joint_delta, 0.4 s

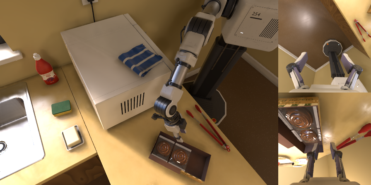R joints 105 13 49 30 -62 72, 722 -277 98, 6 50 -87, -98 18 3, 35. L joints 155 0 86 0 -69 0, 564 248 400, 0 0 -100, 0 -100 0, 96. Torso joints 774. Camera 1034 -418 844, -54 -12 -84, -27 96 4

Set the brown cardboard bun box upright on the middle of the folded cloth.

R480494484531509481500 L500501500500500500500
